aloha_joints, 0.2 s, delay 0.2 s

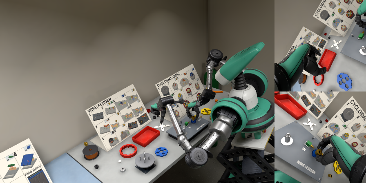R joints 128 11 -102 128 75 -88 123, 353 58 93, 0 0 -100, 100 -9 0, 25, tips 14 27 124, 24 67 125, 6 67 125, -10 43 56, -22 42 51. L joints 28 69 16 125 88 -85 -8, 454 305 206, 17 5 -98, -76 64 -10, 33, tips 15 -14 124, 15 -79 126, 7 -44 74, -10 -41 66, -21 -39 59. Torso joints 179. Base. Camera -352 1464 1169, 56 -68 -48, -81 -58 -12
[0.491, 1.203, 0.284, 2.174, 1.530, -1.486, -0.148, 0.34, 0.015, -0.014, 0.124, 0.015, -0.079, 0.126, 0.007, -0.044, 0.074, -0.010, -0.041, 0.066, -0.021, -0.039, 0.059, 2.232, 0.188, -1.777, 2.229, 1.302, -1.543, 2.144, 0.26, 0.014, 0.027, 0.124, 0.024, 0.067, 0.125, 0.006, 0.067, 0.125, -0.010, 0.043, 0.056, -0.022, 0.042, 0.051, 0.179, 0.000, 0.000, 0.000]

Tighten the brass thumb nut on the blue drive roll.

[0.494, 1.205, 0.285, 2.175, 1.532, -1.488, -0.146, 0.35, 0.015, -0.013, 0.125, 0.015, -0.080, 0.126, 0.007, -0.044, 0.073, -0.010, -0.041, 0.066, -0.021, -0.039, 0.059, 2.200, 0.544, -1.838, 2.347, 1.196, -0.948, 1.162, 0.29, 0.015, 0.025, 0.124, 0.024, 0.067, 0.125, 0.006, 0.068, 0.125, -0.010, 0.041, 0.063, -0.022, 0.040, 0.056, 0.178, 0.000, 0.000, 0.000]
